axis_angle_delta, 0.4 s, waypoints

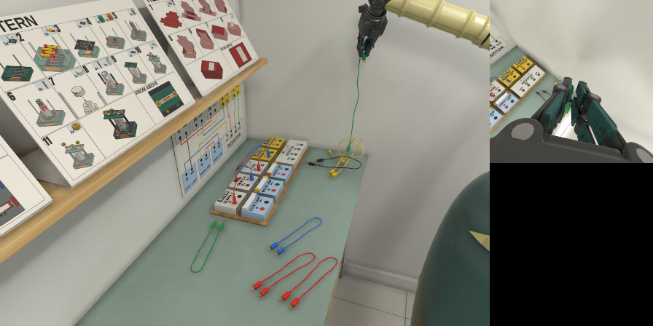R 788 -565 1329, 43 -34 -84, -63 -78 0, 11. Base. Camera 14 616 1647, 69 -52 -51, -63 -77 -6

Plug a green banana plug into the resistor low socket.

position: 4.1 3.6 5.9; gripper: 0.0
base: 0.0 0.0 0.0
